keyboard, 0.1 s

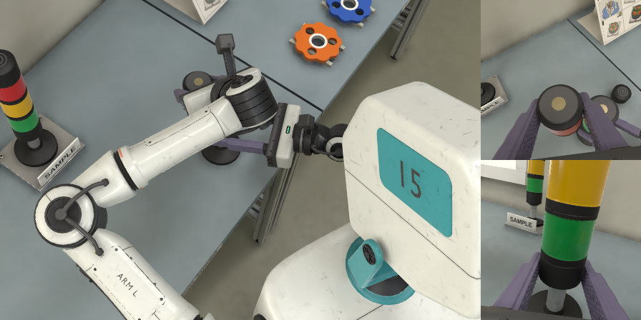R 40 1164 675, -95 21 22, 22 0 97, 55. L -7 970 639, -31 76 57, 87 0 48, 55. Base. Camera 1249, 7 89 46, 100 -7 0

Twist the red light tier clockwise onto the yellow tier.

R> x12 L> d14 f1 w11 q2 x12
